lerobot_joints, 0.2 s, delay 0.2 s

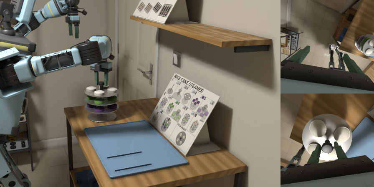R joints 121 25 -102 91 -76 84 26, 495 -104 198, 0 0 -100, 62 -79 0, 44. L joints 134 45 -88 81 -72 115 -139, 481 309 403, 0 0 -100, 0 -100 0, 110. Torso joints 485. Base. Camera -163 -1718 725, 46 83 -32, 88 -48 2
{"right_j1.pos": 121.3, "right_j2.pos": 25.0, "right_j3.pos": -102.3, "right_j4.pos": 91.3, "right_j5.pos": -75.5, "right_j6.pos": 84.4, "right_j7.pos": 25.9, "right_grip.pos": 40, "left_j1.pos": 134.4, "left_j2.pos": 45.1, "left_j3.pos": -88.2, "left_j4.pos": 81.1, "left_j5.pos": -71.7, "left_j6.pos": 114.9, "left_j7.pos": -139.5, "left_grip.pos": 100, "t1.pos": 485.3, "forward.pos": 0.0, "left.pos": 0.0, "turn_left.pos": 0.0}

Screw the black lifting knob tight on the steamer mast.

{"right_j1.pos": 118.7, "right_j2.pos": 25.3, "right_j3.pos": -98.8, "right_j4.pos": 91.0, "right_j5.pos": -77.8, "right_j6.pos": 87.1, "right_j7.pos": -23.7, "right_grip.pos": 40, "left_j1.pos": 134.3, "left_j2.pos": 45.1, "left_j3.pos": -88.2, "left_j4.pos": 81.1, "left_j5.pos": -71.7, "left_j6.pos": 114.8, "left_j7.pos": -139.5, "left_grip.pos": 100, "t1.pos": 485.7, "forward.pos": 0.0, "left.pos": -0.1, "turn_left.pos": 0.0}
